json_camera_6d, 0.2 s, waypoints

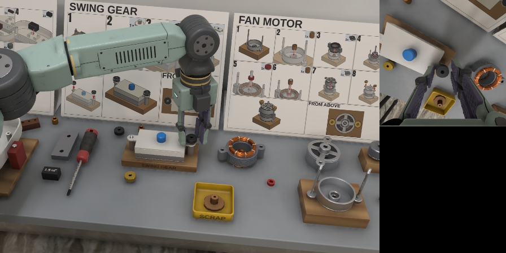R 5 20 951, -5 78 62, 92 -21 34, 34. Camera 686, 5 -78 -62
{"arm": {"position": [0.005, 0.020, 0.951], "rotation": [-0.396, -0.588, 0.706, 0.917, -0.215, 0.336], "gripper": 0.034}}

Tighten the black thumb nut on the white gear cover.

{"arm": {"position": [0.005, 0.020, 0.951], "rotation": [-0.807, -0.398, 0.437, 0.589, -0.483, 0.647], "gripper": 0.034}}
